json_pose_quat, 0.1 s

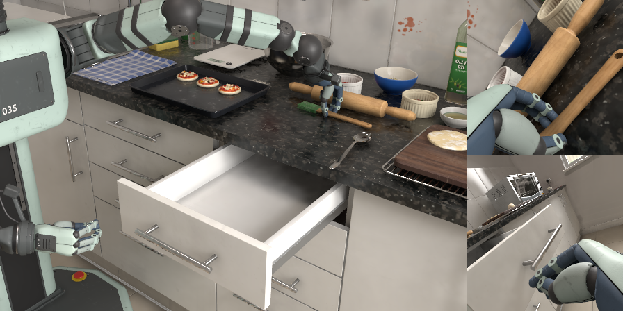R 394 -48 780, 0 98 -21, 100 0 0, 0, tips 11 42 101, 17 37 103, 3 42 105, -10 42 102. L 566 572 872, 0 0 -100, -8 -100 0, 16, tips 13 -23 104, 20 -52 105, 5 -53 105, -9 -34 52. Camera 1155 -564 1391, -55 70 -46, 78 62 0
{"right": {"position": [0.394, -0.048, 0.780], "rotation": [0.444, -0.550, -0.550, -0.445], "gripper": 0.000, "thumb": [0.011, 0.042, 0.101], "index": [0.017, 0.037, 0.103], "middle": [0.003, 0.042, 0.105], "ring": [-0.010, 0.042, 0.102]}, "left": {"position": [0.566, 0.572, 0.872], "rotation": [0.001, -0.999, 0.042, -0.002], "gripper": 0.016, "thumb": [0.013, -0.023, 0.104], "index": [0.020, -0.052, 0.105], "middle": [0.005, -0.053, 0.105], "ring": [-0.009, -0.034, 0.052]}}

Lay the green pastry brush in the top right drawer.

{"right": {"position": [0.395, -0.047, 0.780], "thumb": [0.018, 0.071, 0.081], "index": [0.016, 0.020, 0.093], "middle": [0.004, 0.031, 0.098]}, "left": {"position": [0.566, 0.573, 0.874], "gripper": 0.002, "thumb": [0.014, -0.040, 0.099], "index": [0.019, -0.044, 0.103], "middle": [0.005, -0.046, 0.101], "ring": [-0.009, -0.034, 0.051]}}
